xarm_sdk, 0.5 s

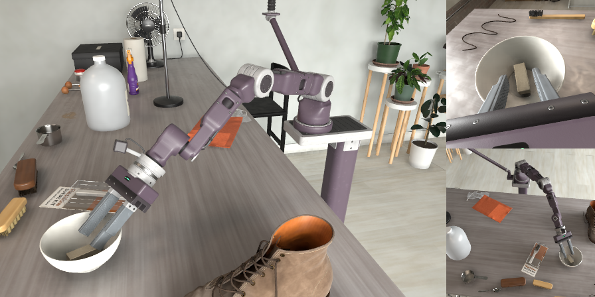R 771 388 54, 70 41 -59, 51 -86 0, 45. Camera 631 966 510, -19 -88 -44, -98 22 0
arm.set_servo_cartesian([771.4, 388.1, 53.6, 180.0, -54.0, 30.5])
arm.set_gripper_position(346)

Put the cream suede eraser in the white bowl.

arm.set_servo_cartesian([760.7, 381.5, 83.3, 179.9, -54.1, 30.5])
arm.set_gripper_position(348)
